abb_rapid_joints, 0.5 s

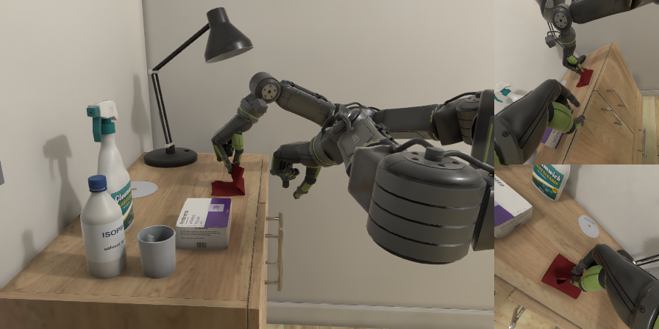R joints 69 48 -47 81 61 -84 17, 595 -329 57, -9 -1 -100, 99 9 -9, 0, tips 13 38 125, 20 47 125, 7 45 63, -10 43 56, -22 42 51. L joints 96 20 -91 113 49 -50 60, 447 -121 91, 22 -26 -94, -60 72 -34, 10, tips 15 -29 124, 15 -64 126, 7 -44 74, -10 -40 66, -22 -39 60. Torso joints 208. Camera 484 678 405, 6 -95 -32, -100 -7 0
T_ROB_R: MoveAbsJ [69.2,47.8,-46.8,81.4,60.8,-83.6,17.2], vmax, fine, tool0;
T_ROB_R: g_MoveTo 0.0;
T_ROB_R: Set_thumb [12.7,37.9,125.3];
T_ROB_R: Set_index [20.0,47.5,124.5];
T_ROB_R: Set_middle [6.5,44.9,63.1];
T_ROB_R: Set_ring [-10.2,43.1,56.1];
T_ROB_R: Set_little [-22.1,41.9,51.2];
T_ROB_L: MoveAbsJ [95.6,20.3,-91.3,112.5,48.5,-50.3,60.1], vmax, fine, tool0;
T_ROB_L: g_MoveTo 10.2;
T_ROB_L: Set_thumb [15.2,-29.0,124.0];
T_ROB_L: Set_index [15.2,-64.4,125.6];
T_ROB_L: Set_middle [6.7,-43.8,74.0];
T_ROB_L: Set_ring [-10.1,-40.4,66.3];
T_ROB_L: Set_little [-21.6,-39.1,59.6];
Set_torso [207.7];

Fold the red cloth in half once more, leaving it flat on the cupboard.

T_ROB_R: MoveAbsJ [74.6,40.0,-49.9,66.3,60.8,-88.2,10.5], vmax, fine, tool0;
T_ROB_R: g_MoveTo 0.5;
T_ROB_R: Set_thumb [16.2,54.9,119.5];
T_ROB_R: Set_index [19.5,36.2,119.2];
T_ROB_R: Set_middle [6.5,44.9,63.5];
T_ROB_R: Set_ring [-10.1,43.0,56.1];
T_ROB_R: Set_little [-21.6,41.5,51.7];
T_ROB_L: MoveAbsJ [95.6,20.2,-91.3,112.6,48.5,-50.4,60.2], vmax, fine, tool0;
T_ROB_L: Set_thumb [15.2,-29.1,124.9];
T_ROB_L: Set_index [15.1,-64.5,125.6];
T_ROB_L: Set_middle [6.6,-43.8,74.0];
T_ROB_L: Set_ring [-10.1,-40.5,66.4];
T_ROB_L: Set_little [-21.5,-39.2,60.1];
